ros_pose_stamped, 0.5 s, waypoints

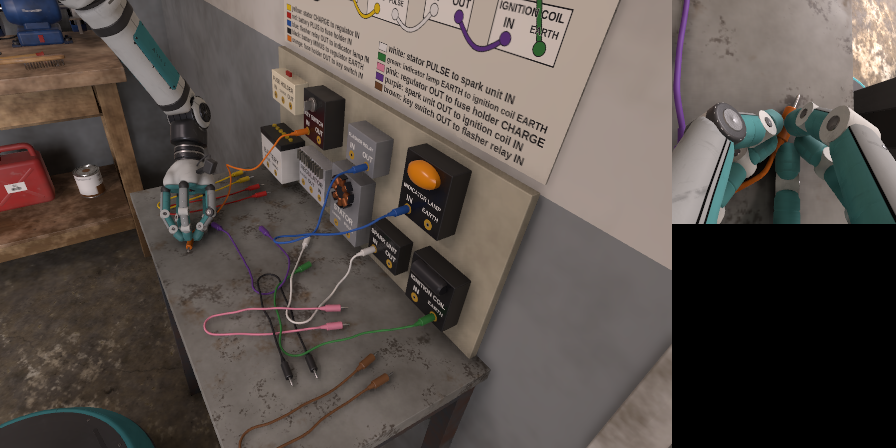R 501 -44 18, -42 -55 -72, -60 77 -24, 13, tips 0 -15 147, 14 -4 147, 9 13 147, -5 11 145, -11 -6 146. Base. Camera 216 -711 553, 59 55 -59, 71 -70 5
pose: {position: {x: 0.5013, y: -0.0435, z: 0.0178}, orientation: {x: 0.260, y: -0.890, z: 0.221, w: 0.303}}
gripper: {position: 0.0125}
thumb: {thumb_x: 0.0000, thumb_y: -0.0148, thumb_z: 0.1472}
index: {index_x: 0.0138, index_y: -0.0044, index_z: 0.1473}
middle: {middle_x: 0.0094, middle_y: 0.0126, middle_z: 0.1471}
ring: {ring_x: -0.0047, ring_y: 0.0113, ring_z: 0.1453}
little: {little_x: -0.0108, little_y: -0.0062, little_z: 0.1455}
base: {forward: 0.0000, left: 0.0000, turn_left: 0.000}

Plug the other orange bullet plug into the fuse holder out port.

pose: {position: {x: 0.4993, y: -0.0451, z: 0.0148}, orientation: {x: 0.259, y: -0.889, z: 0.221, w: 0.305}}
gripper: {position: 0.0000}
thumb: {thumb_x: 0.0000, thumb_y: -0.0036, thumb_z: 0.1412}
index: {index_x: -0.0006, index_y: 0.0001, index_z: 0.1390}
middle: {middle_x: -0.0001, middle_y: 0.0003, middle_z: 0.1391}
ring: {ring_x: -0.0002, ring_y: 0.0000, ring_z: 0.1388}
little: {little_x: 0.0001, little_y: 0.0007, little_z: 0.1393}
